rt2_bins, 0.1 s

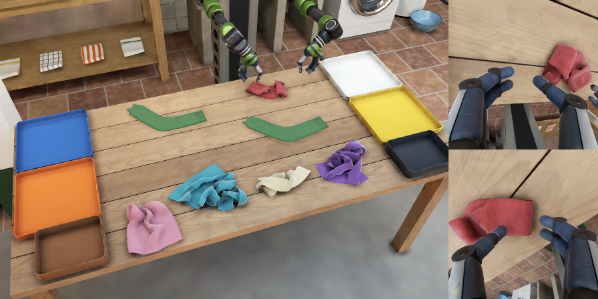R 410 -159 66, 10 9 -99, -74 -66 -13, 50, tips 0 -34 145, 12 33 147, -12 33 147. L 499 97 102, 0 -25 -97, -1 -97 25, 29, tips 0 24 146, 12 -22 147, -12 -23 147. Base. Camera 1883 -969 1393, -61 27 -74, 41 91 0

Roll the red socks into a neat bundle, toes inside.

0 129 129 122 129 126 128 153 128 128 128 128 128 128 128 128 128 128 128 128 128 128 128 196 128 128 128 128 128 128 128 128 128 128 128 128
